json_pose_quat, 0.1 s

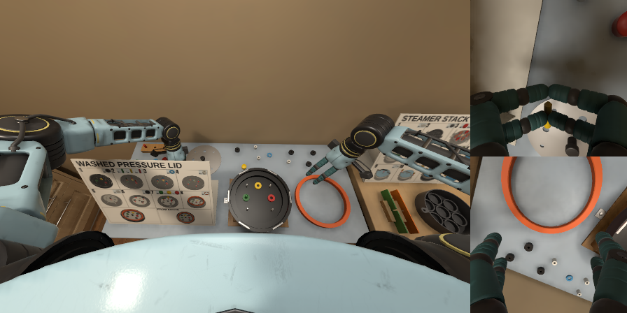R 363 -336 154, 0 0 -100, -48 88 0, 112, tips 19 -66 131, 19 66 131, -19 66 131, -19 -66 131. L 426 243 33, -23 2 -97, 95 22 -22, 0, tips 19 7 108, 19 -7 108, -19 -9 109, -19 7 109. Base. Head 0 60. Camera 120 -1 680, 49 0 -87, 0 -100 0
{"right": {"position": [0.363, -0.336, 0.154], "rotation": [0.000, -0.247, 0.969, -0.001], "gripper": 0.112, "thumb": [0.019, -0.066, 0.131], "index": [0.019, 0.066, 0.131], "middle": [-0.019, 0.066, 0.131], "ring": [-0.019, -0.066, 0.131]}, "left": {"position": [0.426, 0.243, 0.033], "rotation": [0.098, -0.621, -0.775, 0.066], "gripper": 0.000, "thumb": [0.019, 0.007, 0.108], "index": [0.019, -0.007, 0.108], "middle": [-0.019, -0.009, 0.109], "ring": [-0.019, 0.007, 0.109]}, "base": [0.000, 0.000, 0.000], "head": [-0.001, 1.052]}

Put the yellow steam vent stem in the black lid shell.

{"left": {"position": [0.435, 0.255, 0.035], "rotation": [0.096, -0.574, -0.812, 0.056], "thumb": [0.019, 0.007, 0.109], "index": [0.019, -0.006, 0.107], "middle": [-0.019, -0.006, 0.108], "ring": [-0.019, 0.005, 0.108]}}
